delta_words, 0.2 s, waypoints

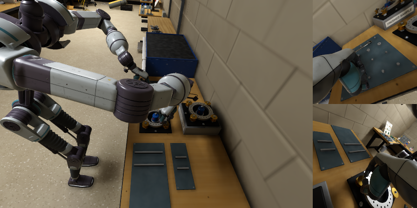R 115 691 618, 0 100 -1, -79 0 -62, 0, tips 24 43 134, 28 70 136, 9 56 79. L -55 714 997, 0 100 -1, -99 0 -13, 0, tips 24 -43 133, 28 -70 136, 9 -55 85. Base. Camera 1554, 6 66 75, 100 -8 0

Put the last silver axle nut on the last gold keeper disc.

R right 1 down 1 open 1t502509496i502491495m500500500 L right 10 up 17 near 62 ccw 3t501494497i501506496m500500498 B500500500
